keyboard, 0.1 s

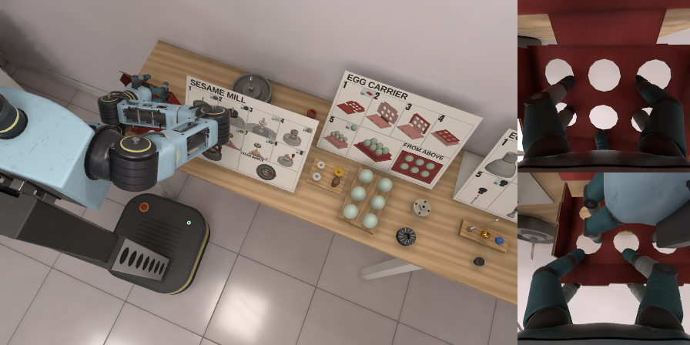R -339 1072 673, 35 59 73, -90 1 43, 50, tips 18 -33 132, 19 33 131, -19 33 132, -19 -33 131. L -361 1141 706, 50 10 86, -87 -1 50, 72, tips 21 43 131, 19 -45 132, -19 -44 132, -19 41 132. Base. Camera 1235, 0 95 33, 100 0 0

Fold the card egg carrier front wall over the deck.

R> a1 f1 s2 z2 L> x15
